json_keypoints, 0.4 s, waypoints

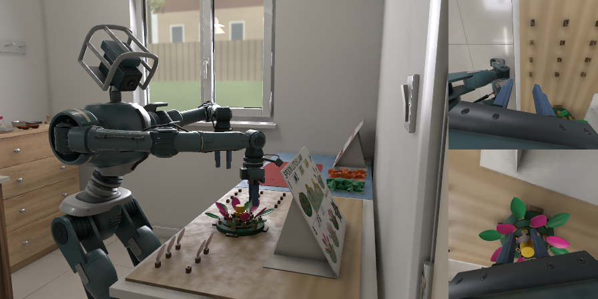R 534 98 99, 1 -1 -100, 63 -78 1, 31. L 300 310 158, 0 0 -100, 100 -7 0, 41. Base. Camera 1065 -1068 496, -48 86 -17, 88 48 0
{"right": {"points": [533.7, 99.3, 218.9, 518.4, 118.3, 98.7, 550.4, 78.5, 99.1]}, "left": {"points": [300.0, 309.4, 277.9, 330.8, 307.6, 158.0, 270.0, 311.8, 157.8]}, "base": [0.0, 0.0, 0.000]}

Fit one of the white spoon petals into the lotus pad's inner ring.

{"right": {"points": [534.3, 98.6, 207.3, 520.6, 115.7, 87.1, 549.5, 79.8, 87.5]}, "left": {"points": [300.0, 309.3, 277.9, 330.8, 307.5, 158.0, 270.0, 311.7, 157.8]}, "base": [-0.1, 0.1, 0.000]}
